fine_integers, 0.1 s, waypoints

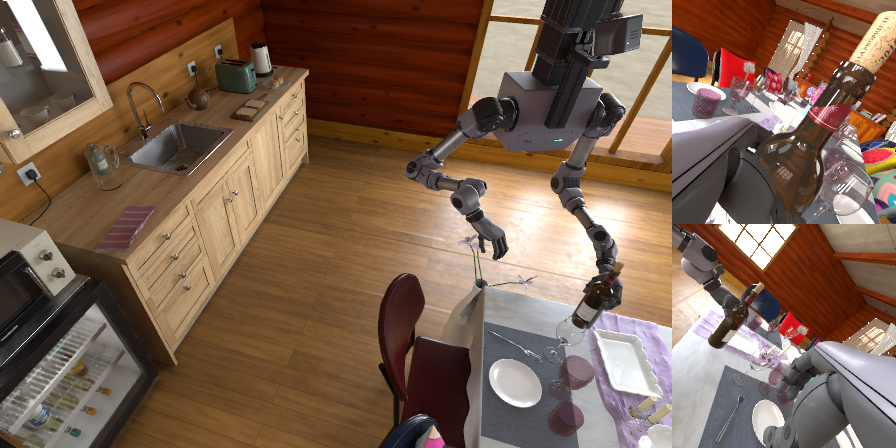R 378 -243 353, 26 9 -96, 66 71 24, 39, tips 15 20 124, 23 74 126, 5 74 125, -13 74 122, -34 75 109. L 498 153 202, 43 -80 -42, -88 -47 0, 63, tips 12 -8 124, 24 -83 125, 5 -88 125, -15 -90 122, -36 -87 109. Base. Camera 1301 -887 1368, -74 7 -67, 9 100 0
37804,-24318,35311,10929,27099,2625,3919,1505,1971,12448,2287,7362,12567,500,7418,12505,-1322,7441,12191,-3386,7464,10926,49837,15297,20168,19428,-11674,12362,6271,1210,-789,12403,2381,-8338,12515,500,-8782,12540,-1467,-9042,12186,-3641,-8679,10916,0,0,0

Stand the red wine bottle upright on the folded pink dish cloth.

37867,-24323,35330,10929,27094,2628,3958,1511,1942,12451,2294,7331,12545,500,7371,12548,-1371,7484,12188,-3367,7453,10925,50131,15773,32067,18102,-12918,11577,4787,2060,-5887,10903,2185,-5582,12040,500,-7279,12319,-1370,-8121,12147,-3648,-8432,11014,15,-2,-9
